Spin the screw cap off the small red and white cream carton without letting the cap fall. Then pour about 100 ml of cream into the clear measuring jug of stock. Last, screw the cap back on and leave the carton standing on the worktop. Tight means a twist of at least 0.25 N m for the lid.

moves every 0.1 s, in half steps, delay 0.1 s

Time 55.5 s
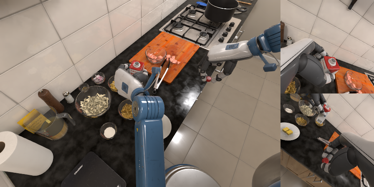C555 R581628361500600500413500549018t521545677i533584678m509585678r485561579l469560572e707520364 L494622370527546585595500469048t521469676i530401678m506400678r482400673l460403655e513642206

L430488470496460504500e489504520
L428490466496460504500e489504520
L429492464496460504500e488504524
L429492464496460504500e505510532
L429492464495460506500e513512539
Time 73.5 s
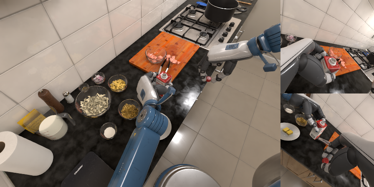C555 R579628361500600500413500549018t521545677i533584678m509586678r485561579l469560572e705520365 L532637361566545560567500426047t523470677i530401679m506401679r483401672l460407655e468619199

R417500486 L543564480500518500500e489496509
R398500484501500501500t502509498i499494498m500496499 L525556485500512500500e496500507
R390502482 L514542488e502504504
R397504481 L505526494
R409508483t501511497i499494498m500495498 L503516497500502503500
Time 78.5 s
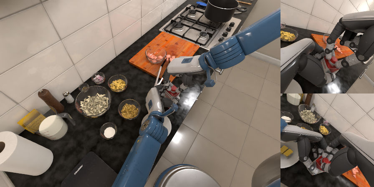C555 R541640356500600499419501558017t522545676i534583678m508585678r485561579l469560572e664538374 L541653356573546551558500418047t523470677i530401679m505401679r483401672l460407655e468620199

R500500497501578499500
R500500497501590499500
R501500499501594499500
R501500499503596497500
R501500499501598496500
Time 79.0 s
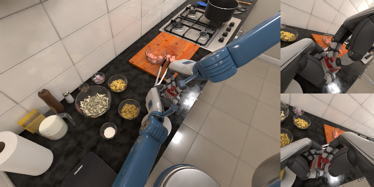C555 R541640357498600498477501597017t521545676i534583677m508585678r485561579l469560572e648552372 L541653356573546551558500418047t523470677i530401679m505401679r483401672l460407655e468620199

R501500499501598496500e397544472
R501500499500598494500
R501498499501596493500e414538469
R501500496500596494500e414504475
R501500496501596496500e417462483
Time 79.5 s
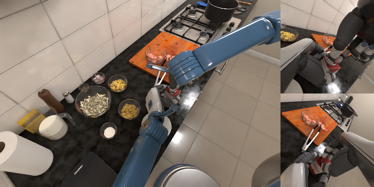C555 R541641357498600499551502586017t520545676i534582677m508585678r485561579l469560572e631562367 L541653356573546551558500418047t523470677i530401679m505401679r483401672l460407655e468620199

R503498497500598497500e430454487
R503498497498598496500t503513497e443472485
R503498497497596497500e461496486
R503498497496596499500e483514489
R503500497497596500500
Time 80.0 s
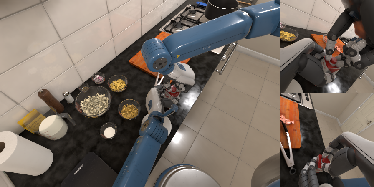C555 R541641357500600501598500519017t521545676i534583677m508585678r485561579l469560572e617556363 L541653356572546552558500418047t523470677i530401679m506401679r483401672l460407655e469620199

R504500498497598500500e508524497
R503500497497598500500
R503500497499598501500
R503502497497596503500
R504500498497596503500
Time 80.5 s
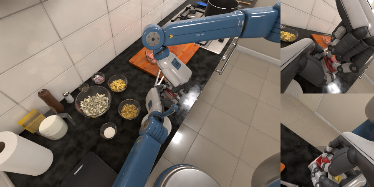C555 R541641356501600501573500432017t522545677i534583677m509585678r485561579l469560572e623564363 L541653356573546552558500418047t522470677i530401679m506401679r483401672l460407655e469620199

R504500498497598503500
R504500498499598504500
R503500500499596504500
R503500500499592504500
R501500499499580504500 Lt504455486
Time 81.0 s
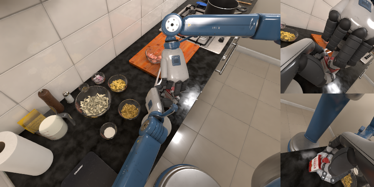C555 R541641356502600500499500400017t522546677i534583678m509586678r485561579l469560572e645572366 L541653356573546551558500418047t523470677i530401679m506401679r483401672l460407655e468619199

R501500499499564504500
R500500500500542506500
hold
R501502499500506503500
hold
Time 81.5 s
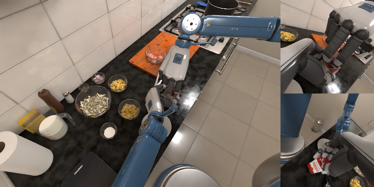C555 R541641356501600500461500408017t519546676i534583677m509587678r485561579l469560572e655574366 L541653356573546551558500418047t523469677i530401679m505401679r483401672l460407655e468619199

hold
R501500499t503509498i499496499m500495499
Rt501503500i499499500m500498500
R501498499t500499500i500501500m500501500
R501498499501500501500
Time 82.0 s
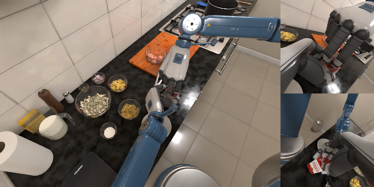C555 R541641356500600499460499408018t519545677i534583678m509587678r485561579l469560572e656575366 L541653356573546551558500418047t523470677i530401679m506401679r483401672l460407655e468619199

R503498500501494501500i500501500m500501500
R503496500500488500500t501499500m500501500
R501496499500476500500t501497500i500503500m500503500
R500498497500466500500t501494500i500509500m500507500r500498503l501498503
R500498497500462500500t501493500i500513500m500508500r500498505l500498504
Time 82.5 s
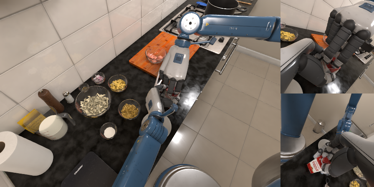C555 R542640357500600499468499405023t519543677i535586678m509590678r485561579l469560572e653574366 L541653356573546551558500418047t523470677i530401679m506401679r483401672l460407655e468619199

R501498499500462500500t501495500i499509500m500505500r501496507l501497508
R503496497501470499500t501498500i499503500r500498509l501499505
R503498497501480499500l500501504
R503498497501490499500t501500500i500499500r500501505l500500502
Rr500500503l500500502
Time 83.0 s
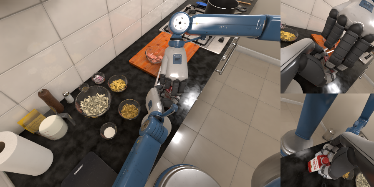C555 R541641357500600499496499400039t521536677i534597678m509597678r486557591l469557581e644572366 L541653356573546552558500418047t523470677i530401679m506401679r483401672l460407655e469620199

hold
Rr500500501l501500502
Rl501499501
Rl501499501
Rl501499501
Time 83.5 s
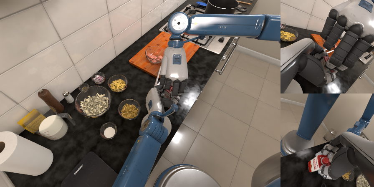C555 R541641357500600500497500400039t521536677i534597678m509597678r486557593l469557583e644571366 L541653356573546552558500418047t523470677i530401679m506401679r483401672l460407655e469620199

hold
R501498496
hold
hold
hold
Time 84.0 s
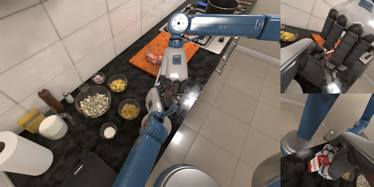C555 R541641356500600500497500400039t521536677i534597678m509597678r486557594l470556584e644571366 L541653356573546552558500418047t523470677i530401679m506401679r483401672l460407655e469620199

R504494498
R504492498t500502500i500499500m500497499
R500492497t500505500i500496500m500494499
R496496496i500496500
R496500496t500504500i500496500m500496500
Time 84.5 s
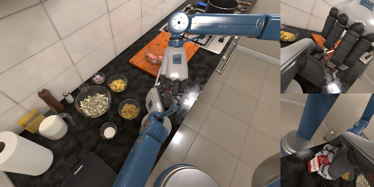C555 R541640356500600500497500400034t521539677i534595678m509594678r486557594l470556584e644571366 L541653356573546552558500418047t523470677i530401679m506401679r483401672l460407655e469620199

R499502499t500504500i500496500m500496500
Rt500504500i500496500m500496500
R504500498t500504500i500495500m500496500
Rt500499500i500495500m500496500
R503502497i500499500m500496500
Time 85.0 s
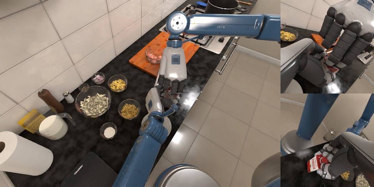C555 R540640356500600500497500400021t521544677i534588678m509586678r486557594l470556584e643571366 L541653356573546552558500418047t523470677i530401679m506401679r483401672l460407655e469620199

R503502497500510500500i500501500m500496500
R503502497500520500500m500496500
R503500500500530500500m500496500
R503500500501536501500t501509498i499496499m500497499
R506500500501540501500t502524493i498489497m499492496r500501496l500500497
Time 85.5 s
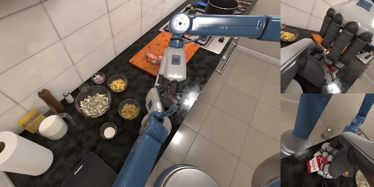C555 R540641356501600499482500402020t521542677i534587678m509581678r486557594l470556584e648573366 L541653356573546552558500418047t523470677i530401679m506401679r483401672l460407655e469620199

R506500500500540503500t504537486i497482494m499486492r500500496
R504500498500534503500t506539485i497481493m499484491r500500496l501501496
R504498498500528503500i496479492m499483491r500500496l501501496
R503498497500516503500t509536485m499484492r500500496
Rr500501496l500501497
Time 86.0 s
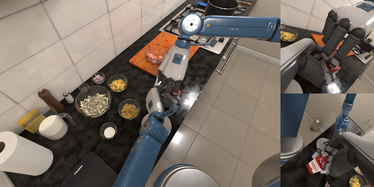C555 R540641356500600500455500411012t517548675i534586678m508578676r486557587l470557579e657575366 L541653356573546552558501418047t522470677i530402679m506401679r483401672l460407655e469620199

R503498497500502500500t511536485m500486493r500501496l500501497
hold
Ri496478492r499501496l500501497
Rt505519494i498489496m499493496r500500499l500500499
Rt499500500i499500500m499500500r500500502l500500501
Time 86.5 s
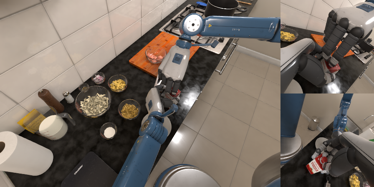C555 R540641356500600499454499411012t517549675i534586678m509578676r486558582l470558575e657575366 L541653356573545551558501418047t522470677i530402679m506401679r483401672l460407655e468619199

Ri500501500
Rt500500499m500501500
Ri500501500 Lt506454486r500503500
Rt501500500i500501500m500501500
Rt501497500i500505500m501505500l501499501
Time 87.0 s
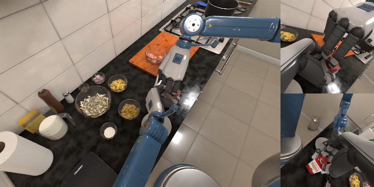C555 R540641356500600499454500411017t516545675i534588678m508580676r486558584l469558576e657575366 L541653356572546552558500418047t523470677i530402679m506401679r483401672l460407655e469620199

Rt504493501i499509500m501514501r500499503l501498504 Lr500504499
Rt505493501i499510500m501516501r500497504l501498504
Rt504495501i499507500m500508501r500498504l501498504
R503496497t502499500i501500500m500501500r500500503l500499503
R503494497t500501500i501496500m500498500r500500503
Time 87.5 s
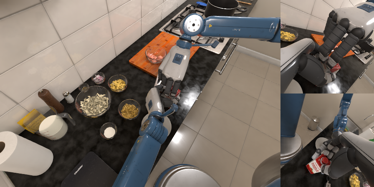C555 R540641356500600499454500411038t521538676i533599678m509595678r486556589l470555581e657575366 L541653356573546552558500418047t524470677i530401679m506402679r482402672l460407655e469619199

R503492497501496501500i500495500r500500503l500500502
R504492498501492501500l500500502
R506494497500486500500t500501500r499501502l500500502
R508496497500480500500 Lt503455486r500503500
R507498496500478500500r500501501
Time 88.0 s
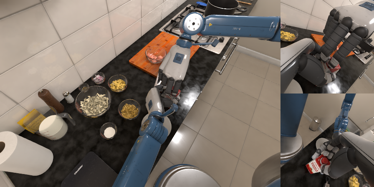C555 R541640356500600500458500409033t521539676i533594678m509594677r486556593l469555584e657574367 L541653356573546552558500418047t524470677i530401679m506402679r482402672l460407655e469619199

R506498497500484500500
R503500497500490500500t500503500i500497500m500498500
Rt500504500i500496500m500496500 Lt502455486r500504499
R501500499t500504500i500496500
R501500499t500504500i500496500m500496500
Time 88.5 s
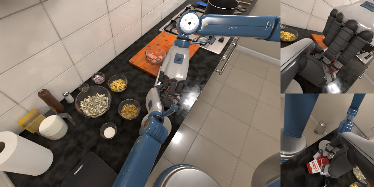C555 R541640356499600500470499405028t521542676i533591678m509592677r486557593l469555584e654573367 L541653356573546552558500418047t524470677i530401679m506402679r482402672l460407655e469619199

Rt500499500i500496500m500496500
R503500497t500498500i500496500m500496500
R503500497500504500500i500496500m500496500
R503500497500512500500i500495500m500496500
R504500498500522500500i500495500m500499500
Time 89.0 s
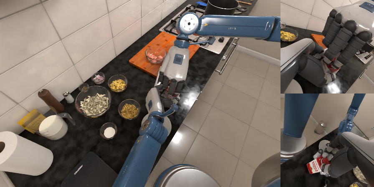C555 R541641356500600500469499405022t521541677i533585678m509586678r486557593l469555584e653574367 L541653356573546552558500418047t524470677i530401679m506402679r482402672l460407655e469620199

R504502498500532500500i500495500m500501500
R503502500500536500500i500494500
R501502499500536500500t501509499i499496499m500497499
R501502499501534501500t502524494i497490496m499489496r500501497l501501497
R501502499501530501500t504537486i496484492m499483492r500500496l501501496
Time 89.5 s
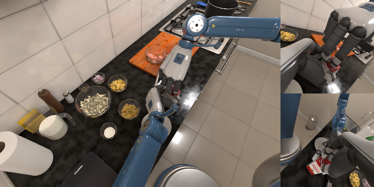C555 R541640355501600499446500416019t521541677i534580679m509585678r486557593l469555584e661575366 L541653356572546552558500418047t524470677i530401679m506402679r482402672l460407655e468619199

R503502500501522501500t505540484i496482492m499481491r500500496
Rt506540484i496481492m499480491r500500496l501501496 Lt501455486
Rm499479491r500500496
R501500499m499479490r499501496l501501497
R501500499501500501500m499478490r499501496l500501497
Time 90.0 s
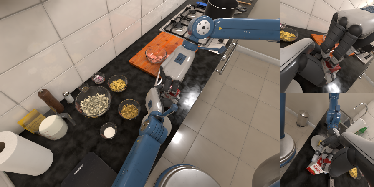C555 R541641355500600499434500425014t520545676i534578677m509585678r486557586l470557578e666575366 L541653356573546551558500418047t524470677i530401679m505402679r482402672l460407655e468619199

R501500499501502501500
R501500499500510500500r500501496l500501497
R500500500500520500500
R500500500500528500500r500502497l500501498
R499500501501532501500
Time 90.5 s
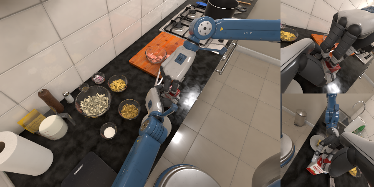C555 R541641355500600499429500430014t520545676i534577677m509585678r486558581l469558574e667575366 L541653356573545551558500418047t524470677i530401679m505401679r482402672l460407655e468619199

R499500501501532501500
R499500501501526501500t509539484i496484493m499477489r499502499l500500499
R500500500501516501500
R500500500501508501500
Rt511540485i496485494
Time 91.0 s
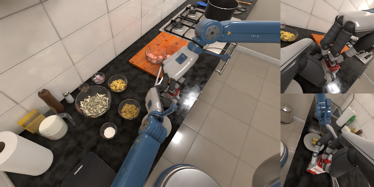C555 R541641355500600499415500447014t517545676i534576677m510585678r485561579l469559572e673575366 L541653356573545551557499418047t524469677i530401679m505401679r482402672l460407655e467619200

hold
Rt512540484 Lt500456486i499529491r501505499
R500500500500508500500
R499500501500518500500
R499500501500528500500
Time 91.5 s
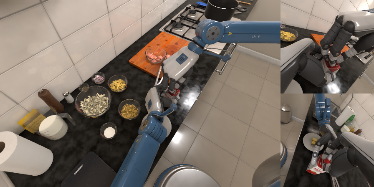C555 R541641355500600499413500450015t517545676i533577677m511585678r485561579l468559572e674575365 L541653356573545551557499418047t524469677i530401679m505401679r482402673l460407655e467619200

R499500501501532501500t513540484m497476488
R500500500501526501500
Rt515540484
hold
Rt516540483
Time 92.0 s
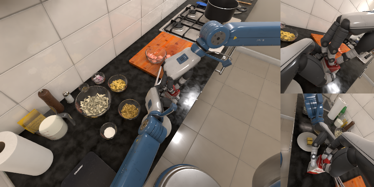C555 R541641355500600499406500466015t516545676i534577677m511585678r485561579l468559572e676575365 L541653356573546551557499418047t523469677i530401679m505401679r482402673l460407655e467619200

hold
R500500500501504501500t517541483m496475487
R500500500501512501500
R500500503500522500500
R500500503500526500500t518540484m499477488
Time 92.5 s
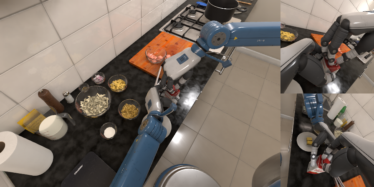C555 R540641355500600500405500470014t517545676i534577677m508584678r485561579l468559572e677576365 L541653356573546551557499418047t523469677i530401679m505401679r482401673l460407655e467618200

R499500501501526501500
R499500501501518501500
Rt508537485m501477488 Lt499457487r501506498
Rt491522490i498486494m501484493
R507500501501502501500i497483493
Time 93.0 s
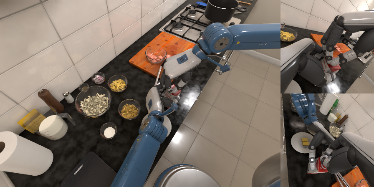C555 R539641355500600499401500483000t537565670i532574676m507574674r485561579l468559572e678577364 L542653357573546551557500418047t523469677i530401679m505401679r483402672l460407655e467619200

Rt489521491i496482493
Ri495481492m499488494
Rt491516493i497483493m500491495r500500501l500500501
Rt491498501i501497498m501505500r500499502l501500504
R507500504t488478505i502513500m501520503r500498507l502497509 Lt500455486m501513496r500504499
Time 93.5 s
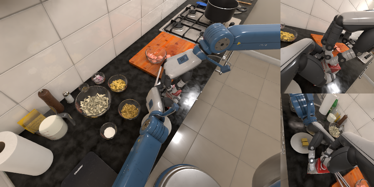C555 R539641355499600499401499484000t536565671i532577678m508571674r485561580l468559573e678577364 L542653357573546551558500418047t523470677i530402679m505402678r483402672l460407655e468620200

Rt487471506i501515500r500497508l502497510
Rt485468506i500513500m500518503
Rt484468505i500509500r500500503l501499503
Rt484471504m501507501r500500503l500500502
Rt484478502m501505501r500500503
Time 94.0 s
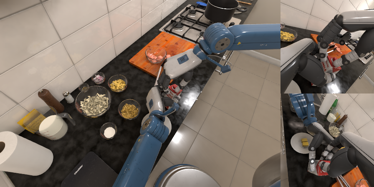C555 R540640355500600499401499484029t528543675i533594678m509594677r486558589l470556583e679577364 L542653357572546552558500419047t523470677i530401679m506401679r483402672l460407655e469620200

Rt488489500r500500503
Rt494498500r500499502
Rt503508500r500499502
Rt508513500m499501501
R501496501t508513499
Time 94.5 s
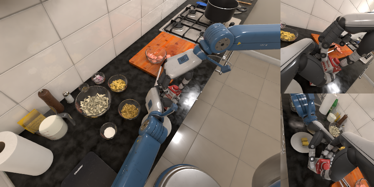C555 R540641356500600499401499484052t513523677i533597678m510598678r486557593l469556585e679577364 L541653356573546551558499418047t522470677i529401679m506401678r483402672l460407655e468619199

Rt507513499
R500492497t506513499m499500500 L506500500t501477495i500514497m500507498r500502500
R500488497t506514498 Lt501500500i500500501m500501500r500501500
R500480497t505514498m499499499e494502500 Li500499500m500499500r500499500l500499500
R501472496t504512498m500499499e496506499 Lt500499500
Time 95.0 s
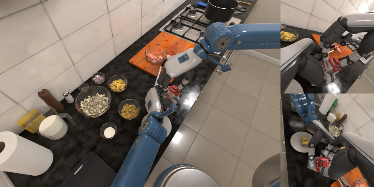C555 R540640356500600499401500484039t523537676i533597678m508598679r486557594l469556585e679577364 L541653356573545551558500418051t522472677i530400680m506400679r483401672l460407655e468619199

R501470496500494500500t501506499e493502502 Lt499499500i500500499m500499500r500498500l500498500
R501472496500482500500t499500500 Lt499500500m500499500l500498500
R501480496500472500500t497494501 Lt499503499i500496499m500495499r500495500l500495500
R503488497500466500500t497493501 Lt499504499i500492499m500493499r500492500l500489500
R503496497500454500500 Lt500506499i500491499m500491499r500489500l500483500
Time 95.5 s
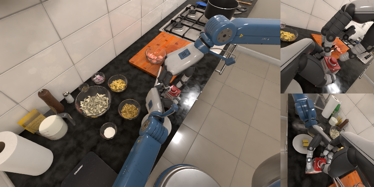C555 R540634356499600500404499471035t523540676i533597678m509597678r486557594l469556585e677575365 L541653356573546552558500418057t521475677i530396678m506396678r483397672l460402655e468620199

R503498497500440500500 Lt500506500i500493500m500492500r500490500l501485500
R501498499500426500500t499499500 Lt500504500m500496500r500494500l501491499
R501498499500416497500 Lt500501500r500499500
R501498499500412497500 Lt500498500
R500498497500412497500
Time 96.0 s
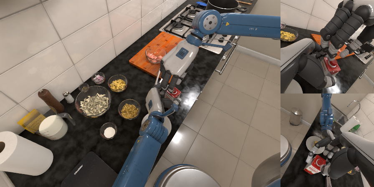C555 R540634356499600500432499427038t521537676i533597678m509597678r486557594l469556585e666574367 L541653356572546552558500418072t521481676i530388678m506388678r483386672l461385655e468620199

R501498496500422497500
R501498496500438497500
R504498498500458497500
R503498500501480496500
R504498498501494496500
